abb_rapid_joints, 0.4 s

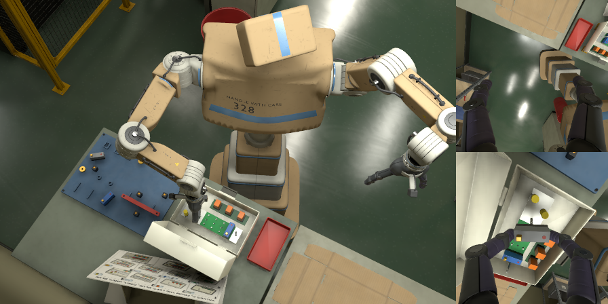R joints 98 25 -113 103 -70 3 -13, 371 -208 147, -1 -1 -100, -100 -1 1, 49, tips 0 -34 145, 0 32 146. L joints 155 2 140 70 85 75 -43, 379 374 517, 0 0 -100, 0 -100 0, 126, tips 0 75 146, 0 -74 147. Torso joints 652. Base. Camera 882 -37 1718, -43 -5 -90, -8 100 -1
T_ROB_R: MoveAbsJ [97.8,25.0,-112.6,103.2,-70.0,2.7,-13.0], vmax, fine, tool0;
T_ROB_R: g_MoveTo 49.3;
T_ROB_R: Set_thumb [0.0,-33.5,145.5];
T_ROB_R: Set_index [0.0,32.3,146.3];
T_ROB_L: MoveAbsJ [154.6,1.9,140.0,70.0,85.2,75.1,-42.6], vmax, fine, tool0;
T_ROB_L: g_MoveTo 126.1;
T_ROB_L: Set_thumb [0.0,74.5,146.0];
T_ROB_L: Set_index [0.0,-74.1,146.5];
Set_torso [652.4];
Set_base [0.0,0.0,0.0];

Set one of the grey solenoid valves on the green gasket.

T_ROB_R: MoveAbsJ [94.0,6.7,-113.3,81.6,-68.1,6.9,7.6], vmax, fine, tool0;
T_ROB_R: g_MoveTo 34.1;
T_ROB_R: Set_thumb [0.0,-7.5,137.5];
T_ROB_R: Set_index [0.0,-4.7,132.3];
T_ROB_L: MoveAbsJ [154.9,2.5,141.1,69.7,84.9,76.1,-42.0], vmax, fine, tool0;
Set_torso [650.6];
